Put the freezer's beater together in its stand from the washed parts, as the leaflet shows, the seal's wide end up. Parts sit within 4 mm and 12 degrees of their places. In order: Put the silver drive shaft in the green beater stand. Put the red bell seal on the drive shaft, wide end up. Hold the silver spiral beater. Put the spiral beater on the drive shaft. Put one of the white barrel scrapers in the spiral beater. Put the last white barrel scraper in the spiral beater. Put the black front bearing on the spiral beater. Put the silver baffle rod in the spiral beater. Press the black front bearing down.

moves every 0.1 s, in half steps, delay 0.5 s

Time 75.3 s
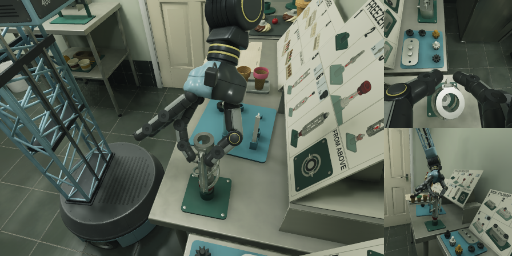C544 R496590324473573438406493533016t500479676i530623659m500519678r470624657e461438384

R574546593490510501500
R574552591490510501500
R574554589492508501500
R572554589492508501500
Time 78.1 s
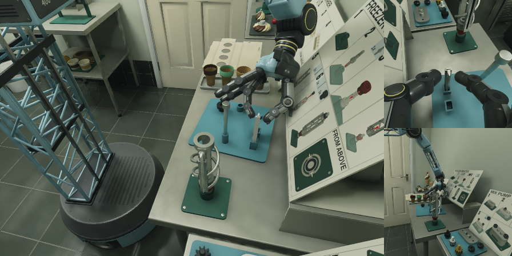C544 R537613374458561433415500553022t500477676i530625657m500522678r470624657e493482415

Rt500504500
Rt500504500m500495500
Rt500504500m500495500
Rt500504500m500495500
Rt500504500m500495500
Rt500504500m500495500
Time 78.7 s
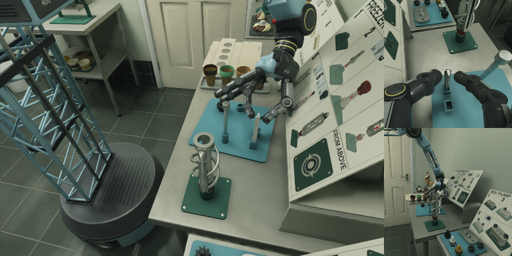C544 R537613374458561433415500553018t500478676i530625657m500519678r470624657e493482415

Rt500504500m500495500
Rt500504500m500496500
Rt500507497i500497503m500488494r500497502
Rt500514493i500493506m500477487r500493506
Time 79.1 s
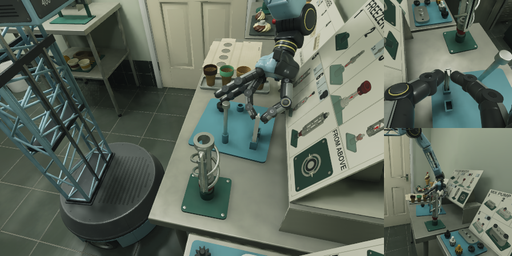C544 R537613374458561433415500553007t500483676i530625657m500513678r470624657e493482415

Rt500519489i500493506m500469481r500492506
Rt500519490i500492506r500492506
R498492496t500520490i500492506m500468482r500492506
R495482489t500520490i500492506m500468481r500492505
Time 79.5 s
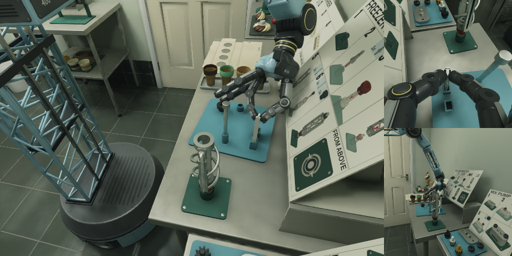C544 R537613374458561433415500553001t500486676i530625657m500510679r470624657e493482415

R493466487t500521489i500492505m500467480r500492505
R495452491i500492505m500466480r500492505
R498448498t500523488i500492505m500464478r500492505
R500458500t500526486i500492505m500461474r500492504
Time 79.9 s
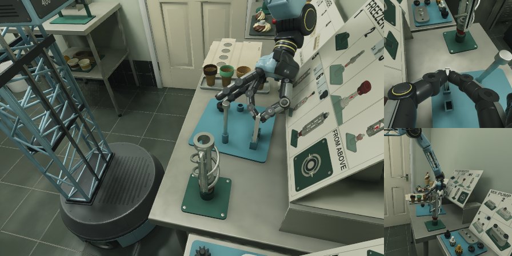C544 R537613374458561433415500553000t500488675i530617663m500508677r470616664e493482415

R500474500r500492504
Ri500497501r500493503
R500496500i500499500
Ri500499500
